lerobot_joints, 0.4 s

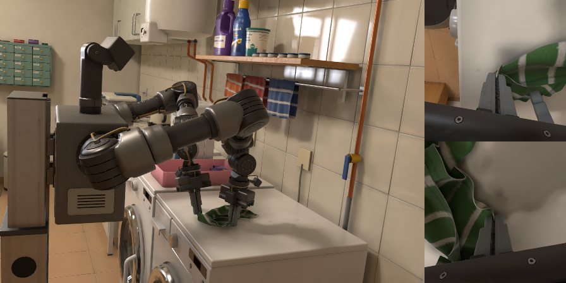R joints 114 3 -124 96 -52 22 -28, 515 -48 866, -3 5 -100, 51 -86 -6, 3. L joints 111 12 -108 128 -54 -7 115, 409 12 889, 14 -30 -94, 99 2 14, 3. Torso joints 638. Base. Camera -50 -1242 1375, 36 92 -18, 93 -35 8
{"right_j1.pos": 113.8, "right_j2.pos": 3.3, "right_j3.pos": -124.3, "right_j4.pos": 95.7, "right_j5.pos": -52.1, "right_j6.pos": 22.3, "right_j7.pos": -28.2, "right_grip.pos": 3, "left_j1.pos": 110.5, "left_j2.pos": 11.6, "left_j3.pos": -108.0, "left_j4.pos": 127.6, "left_j5.pos": -54.3, "left_j6.pos": -7.0, "left_j7.pos": 114.6, "left_grip.pos": 3, "t1.pos": 637.6, "forward.pos": 0.0, "left.pos": 0.0, "turn_left.pos": 0.0}

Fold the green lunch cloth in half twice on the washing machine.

{"right_j1.pos": 116.1, "right_j2.pos": 5.5, "right_j3.pos": -121.4, "right_j4.pos": 97.7, "right_j5.pos": -54.2, "right_j6.pos": 22.4, "right_j7.pos": -19.6, "right_grip.pos": 0, "left_j1.pos": 113.6, "left_j2.pos": 13.6, "left_j3.pos": -107.6, "left_j4.pos": 126.8, "left_j5.pos": -54.2, "left_j6.pos": -2.4, "left_j7.pos": 113.2, "left_grip.pos": 5, "t1.pos": 637.0, "forward.pos": 0.0, "left.pos": 0.0, "turn_left.pos": 0.0}
